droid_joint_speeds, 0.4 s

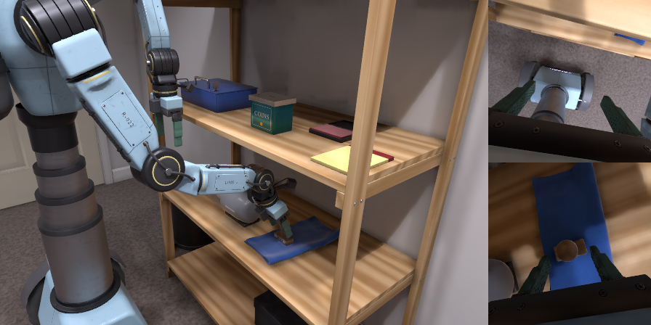R joints 19 7 -4 56 5 -50 7, 523 -285 537, 43 -4 -90, -9 -100 0, 67. L joints 123 -18 -137 110 -61 31 -84, 287 -46 812, -1 1 -100, -1 -100 -1, 110. Torso joints 222. Camera -114 -951 1132, 55 74 -38, 80 -60 0

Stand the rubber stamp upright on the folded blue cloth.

[-0.74, 0.03, 0.03, 1.07, -0.11, -0.15, 0.13, 0.36, 0.00, 0.00, 0.00, 0.00, 0.00, 0.00, 0.00, 0.00, 0.000]
